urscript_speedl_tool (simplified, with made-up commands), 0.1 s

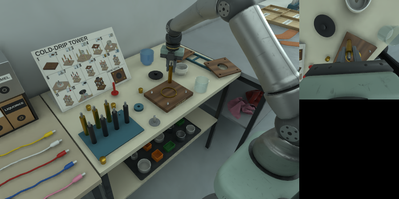R 114 580 897, 0 100 0, 96 0 -28, 21. Base. Camera 690, 0 66 75, 100 -1 0

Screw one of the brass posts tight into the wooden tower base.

speedl(in_tool([-0.002, -0.004, 0.002, 0.01, 0.00, 2.12]), a=5)
rq_move(219)
set_base([0.000, 0.000, 0.00])
